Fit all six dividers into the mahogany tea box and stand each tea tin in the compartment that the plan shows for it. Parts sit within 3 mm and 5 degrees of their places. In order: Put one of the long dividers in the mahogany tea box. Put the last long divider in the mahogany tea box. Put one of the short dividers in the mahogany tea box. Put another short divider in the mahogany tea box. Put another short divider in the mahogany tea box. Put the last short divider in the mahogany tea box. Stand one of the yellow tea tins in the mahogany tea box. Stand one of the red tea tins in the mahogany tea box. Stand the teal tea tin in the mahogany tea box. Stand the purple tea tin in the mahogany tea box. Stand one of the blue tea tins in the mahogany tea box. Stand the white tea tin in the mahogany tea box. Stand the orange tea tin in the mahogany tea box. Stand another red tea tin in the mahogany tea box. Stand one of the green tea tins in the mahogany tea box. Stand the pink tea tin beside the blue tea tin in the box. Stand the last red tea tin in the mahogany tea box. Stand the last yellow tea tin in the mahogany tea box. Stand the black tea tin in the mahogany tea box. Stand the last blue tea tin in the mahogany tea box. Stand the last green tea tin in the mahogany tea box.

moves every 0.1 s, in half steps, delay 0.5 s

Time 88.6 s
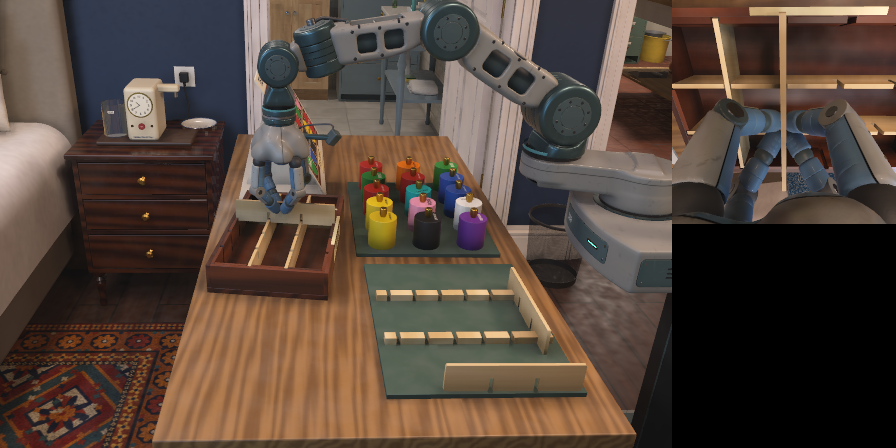C525 R479623537501600501423501437007t500486654i512500654m500512654r487500654e548542542

R500510500i484499490m499483489r518499489
R500508500i484499490m499483489r518499489
R500508500i484499491m499483490r518499489
R500510500i484499491m498483490r518499489
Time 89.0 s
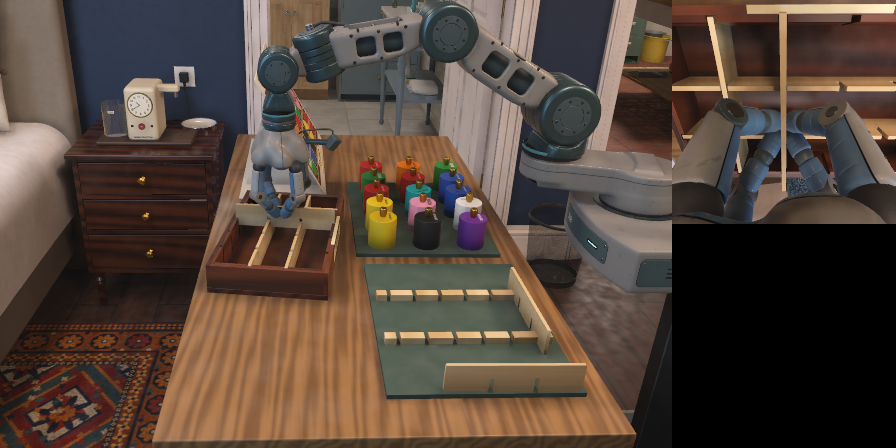C525 R479625537501600501423501437007t500486654i512500654m500512654r487500654e548542542

R500510500i484499491m498483490r518499489
R500510500i484499491m498483490r518499489
R500508500i484499491m498483490r518499489
Ri484499491m498483490r518499489
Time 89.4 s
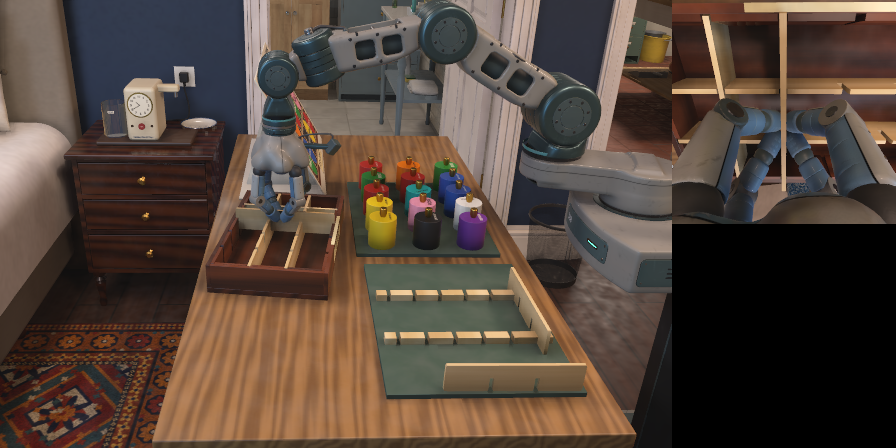C525 R479627537501600501423501437007t500486654i512500654m500512654r487500654e548543542

Ri484499491m498483490r518499489
Ri484499491m498483490r518499489
Ri484499491m498483490r518499489
R500498500t500505498i492499496m499491495r509499495
